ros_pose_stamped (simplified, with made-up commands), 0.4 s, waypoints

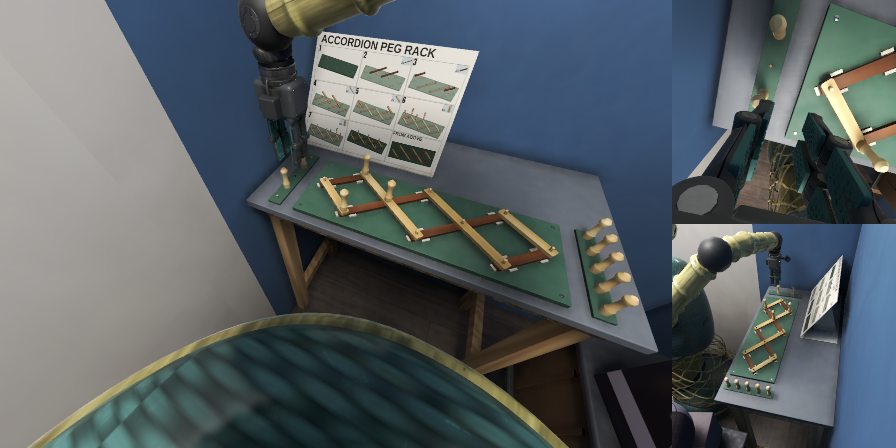R 487 350 118, 0 -1 -100, 6 -100 1, 32. Base. Camera 117 37 434, 56 30 -77, 47 -88 0
pose: {position: {x: 0.4873, y: 0.3504, z: 0.1184}, orientation: {x: 0.999, y: 0.032, z: -0.002, w: 0.003}}
gripper: {position: 0.0317}
base: {forward: 0.0000, left: 0.0000, turn_left: 0.000}

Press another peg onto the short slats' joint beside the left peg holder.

pose: {position: {x: 0.4912, y: 0.3846, z: 0.0802}, orientation: {x: 0.999, y: 0.032, z: -0.002, w: -0.001}}
base: {forward: -0.0001, left: 0.0000, turn_left: 0.000}
